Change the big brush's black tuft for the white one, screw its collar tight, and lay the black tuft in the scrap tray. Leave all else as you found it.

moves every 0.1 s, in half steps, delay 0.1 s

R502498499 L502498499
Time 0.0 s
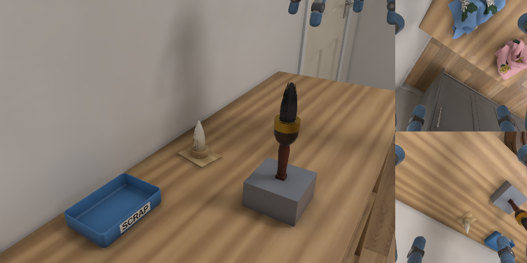C527 R574530447501600500432501427196t500390679i609500679m500609679r391500679e670496424 L398541280499600501568500573196t500610679i610500679m500390679r390500679e450483190

R495500489500510500500t500506500i494500500m500494500r506500500e497484504
R486502474500528500500t500512500i489500500m500489500r511500500e501458506
R478502462500548500500t500511500i489500500m500489500r511500500e502428508
R470500454500566500500t500508500i489500500m500489500r511500500e503396507
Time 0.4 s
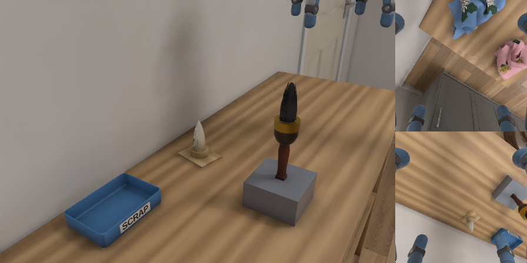C527 R572531444501600500422501437181t500400679i601500679m500600679r399500679e670492424 L398541280500600501568500573196t500610679i610500679m500390679r390500679e450483190

R466500445501574502500t500505500i489500500m500489500r511500500e497374504
R464502442499576503500t500505500i489500500m500489500r511500500e483384501
R462504438499576503500t500506500i489500500m500489500r511500500e473432504
R462504438499574503500t500507500i489500500m500489500r511500500e464470508
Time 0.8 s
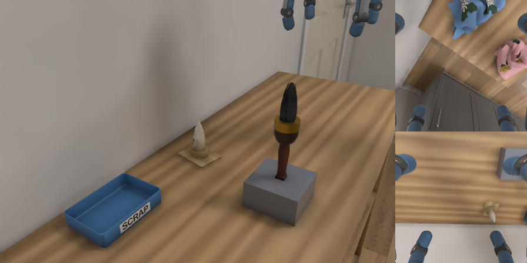C527 R565531432501600500401501488160t500408679i587500679m500587679r413500679e669468425 L398541280500600501568500573196t500610679i610500679m500390679r390500679e450483190

R461506441498574501500t500508500i489500500m500489500r511500500e457488511
R461504441498574501500t500508500i489500500m500489500r511500500e457488511
R463504440499572503500t500509500i489500500m500489500r511500500e456490510
R463502440499572503500t500509500i489500500m500489500r511500500e453488509
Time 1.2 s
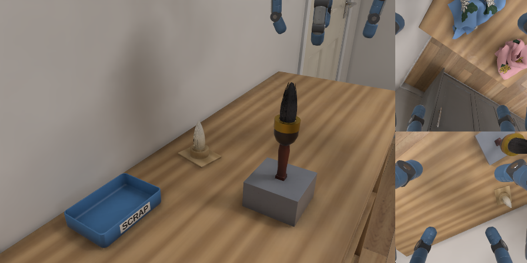C527 R556533419501600500410501544136t500418679i574500679m500574679r426500679e661462426 L398541280500600501568500573196t500610679i610500679m500390679r390500679e450483190

R461504441498574501500t500509500i488500500m500488500r512500500e447490509
R462504443498574501500t500509500i488500500m500488500r512500500e446488507
R462504443499574503500t500510500i488500500m500488500r512500500e447484505
R465506444501574502500t500512500i487500500m500487500r513500500
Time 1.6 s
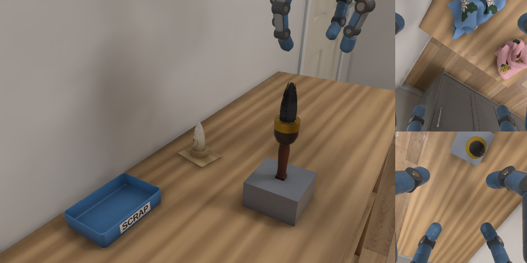C527 R548534406500600500447500585110t500430679i560500679m500560679r440500679e651458428 L398541280500600501568500573196t500610679i610500679m500390679r390500679e450483190

R467512447498576501500t500512500i487500500m500487500r513500500
R470518454498578501500t500512500i489500500m500489500r511500500e451496503 L504498498
R475520461499580503500t500513499r506500499e456494501
R484522470501574502500t500513499r504500499e465498501
